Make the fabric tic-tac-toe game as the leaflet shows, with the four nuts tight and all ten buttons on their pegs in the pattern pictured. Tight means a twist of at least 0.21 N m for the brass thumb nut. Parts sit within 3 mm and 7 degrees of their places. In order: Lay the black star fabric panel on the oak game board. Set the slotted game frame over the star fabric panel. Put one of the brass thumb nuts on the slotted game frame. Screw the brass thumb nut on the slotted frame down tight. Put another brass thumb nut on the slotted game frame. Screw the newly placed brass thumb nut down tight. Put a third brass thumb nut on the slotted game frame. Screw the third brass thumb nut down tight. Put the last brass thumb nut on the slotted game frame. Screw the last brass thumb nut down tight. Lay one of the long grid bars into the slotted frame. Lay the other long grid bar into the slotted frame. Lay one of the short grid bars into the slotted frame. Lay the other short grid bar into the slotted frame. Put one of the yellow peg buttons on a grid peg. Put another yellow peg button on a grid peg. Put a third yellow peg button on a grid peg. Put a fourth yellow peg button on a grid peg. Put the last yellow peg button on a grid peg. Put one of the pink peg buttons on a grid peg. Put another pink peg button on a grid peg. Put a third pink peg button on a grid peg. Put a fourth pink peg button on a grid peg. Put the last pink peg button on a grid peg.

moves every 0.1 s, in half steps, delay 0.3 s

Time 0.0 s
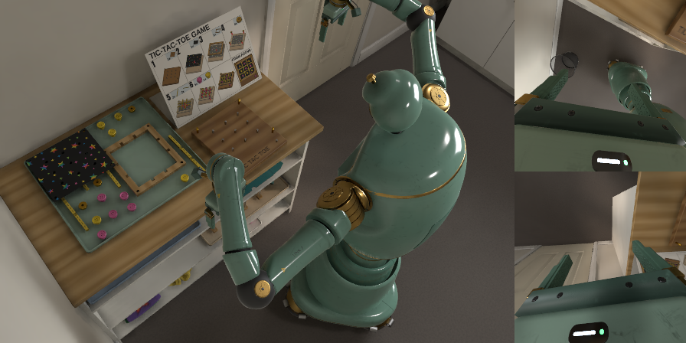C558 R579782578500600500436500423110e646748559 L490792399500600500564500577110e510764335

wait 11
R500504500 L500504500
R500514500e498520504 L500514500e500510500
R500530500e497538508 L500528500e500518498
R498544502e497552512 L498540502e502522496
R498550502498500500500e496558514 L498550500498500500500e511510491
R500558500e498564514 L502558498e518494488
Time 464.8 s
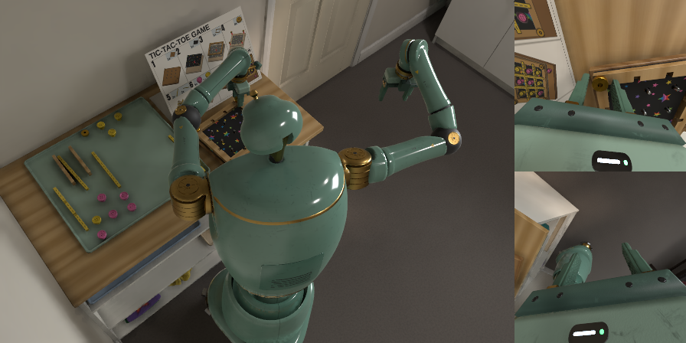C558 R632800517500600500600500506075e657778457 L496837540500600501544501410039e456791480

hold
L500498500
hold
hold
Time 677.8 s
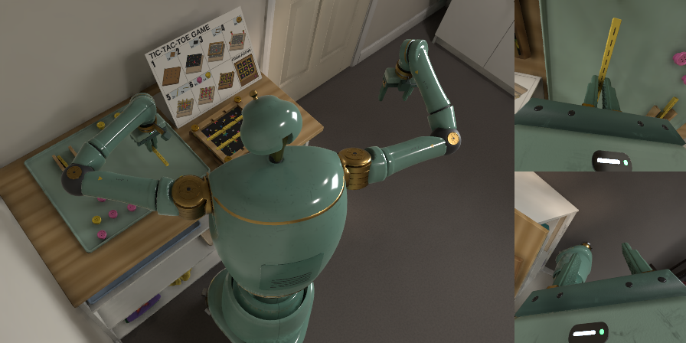C558 R631800517500600500600500506075e657779458 L426829478499600500425499434009e388779414

L594494539500498498500
L592494539
L592500539
L594504539e559486581
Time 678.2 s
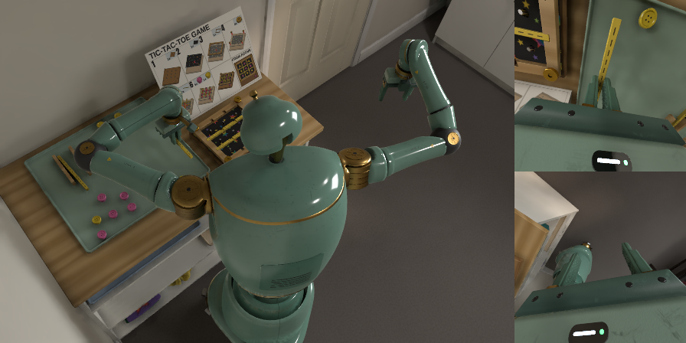C558 R631800517500600500600500506075e657779458 L446828486500600499425499434009e393777433

L594504539e565488578
L594502541502498500500
L594502543
L593500545
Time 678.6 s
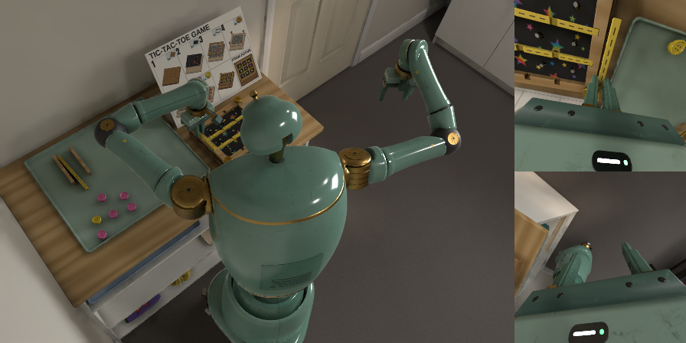C558 R631800517500600500600500506075e657779458 L466829494500600499426499433009e404775452

L585498544
L576498539
L563500533500498498500
L547504528
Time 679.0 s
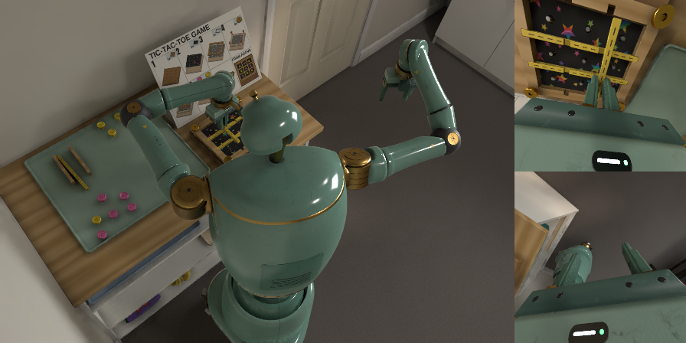C558 R631800517500600500600500506075e657779458 L485829504499600499426499432009e421773467

L530508520
L517510512
L509512505
L504514502
